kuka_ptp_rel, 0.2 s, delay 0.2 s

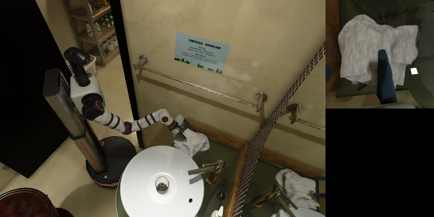R joints 29 6 83 -22 -76 -143, 575 -348 112, 54 -46 -71, -64 -76 1, 96. Torso joints 737. Camera 239 -904 1180, 20 60 -77, 95 -31 0

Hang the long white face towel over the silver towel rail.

PTP_REL {A1 -0.20, A2 -0.18, A3 -0.18, A4 -0.23, A5 0.34, A6 0.18}
